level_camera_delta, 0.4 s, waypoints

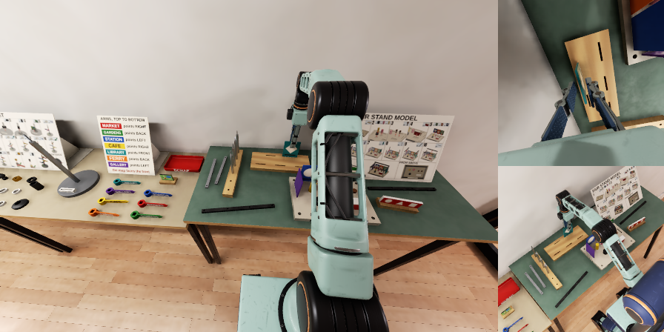R 215 502 655, 0 100 0, -11 0 -99, 25. Base. Camera 618, 0 72 70, 100 0 0

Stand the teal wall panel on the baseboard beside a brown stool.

R500500501500500500475
